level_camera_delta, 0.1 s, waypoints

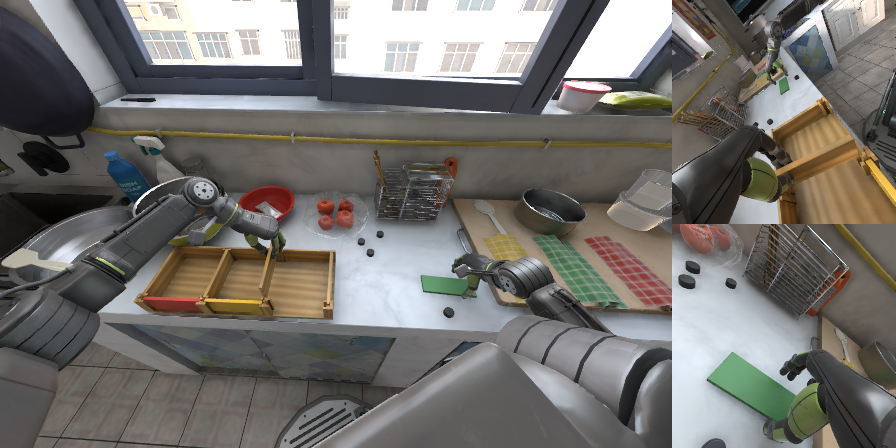R 361 575 337, 0 100 0, 12 0 99, 66, tips 15 6 125, 24 88 126, 6 88 125, -10 40 66, -21 39 59. L -176 484 372, 7 100 -1, -99 7 -9, 3, tips 13 -37 124, 23 -54 126, 6 -56 125, -10 -43 56, -22 -42 51. Base. Head -25 45. Camera 613, 0 71 71, 100 0 0

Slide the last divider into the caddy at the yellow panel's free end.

R500500500500500500501t500500500i500501500m500500500r500500499l500500500 L500501499500496500497t505472488i498515494m499515492r500501500l500500500 B500500500 E502500
